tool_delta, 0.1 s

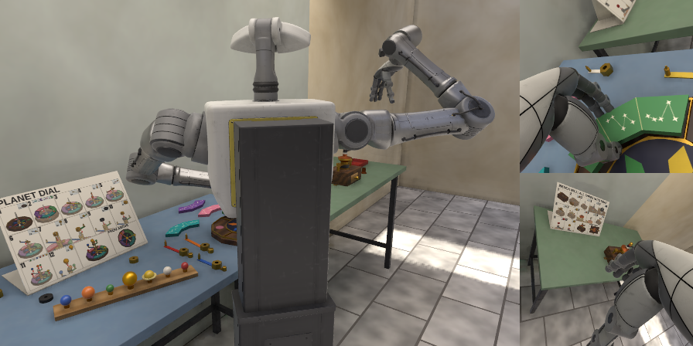R 457 90 1398, 0 100 0, -20 0 98, 104, tips 9 -10 133, 25 112 135, 7 113 135, -11 113 131. L -97 555 1479, 4 100 0, 16 0 -99, 43, tips 14 -21 134, 26 -79 135, 7 -80 135, -11 -47 60. Base. Camera 611, 0 26 97, 100 1 0

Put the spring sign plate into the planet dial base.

R500500500500500500500 L500500506500505499486t502478496i499510498m500511497r500500500 B500500500
